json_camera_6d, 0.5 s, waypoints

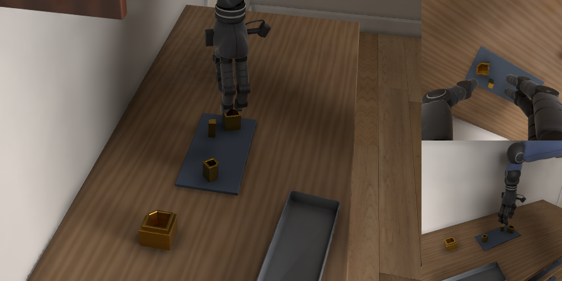R 36 -101 1312, -1 80 60, 23 59 -78, 56, tips 0 -40 177, 15 39 178, -15 38 178. Camera 833, 1 -79 -61
{"arm": {"position": [0.036, -0.101, 1.312], "rotation": [0.974, -0.126, 0.190, 0.227, 0.589, -0.775], "gripper": 0.056, "thumb": [0.000, -0.040, 0.177], "index": [0.015, 0.039, 0.178], "middle": [-0.015, 0.038, 0.178]}}

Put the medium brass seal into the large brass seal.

{"arm": {"position": [0.048, -0.099, 1.349], "rotation": [0.982, -0.105, 0.155, 0.187, 0.594, -0.783], "gripper": 0.056, "thumb": [0.000, -0.039, 0.177], "index": [0.015, 0.039, 0.178], "middle": [-0.015, 0.039, 0.178]}}
